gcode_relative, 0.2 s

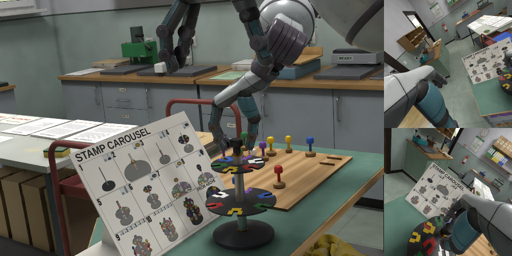R 612 244 243, 0 -1 -100, 99 -12 0, 40, tips 21 27 153, 34 88 154, 8 88 154. L 511 607 488, 0 0 -100, -100 0 0, 119, tips 21 14 152, 30 -130 154, 6 -130 154. Base. Camera 241 1377 590, 38 -89 -25, -93 -37 -10

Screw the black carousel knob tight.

T1 G91 G1 X0.0 Y-0.4 Z-0.3 A0.0 B0.1 C21.6 S43.4
T1 M100 (middle) 1.0 1.0 0.0
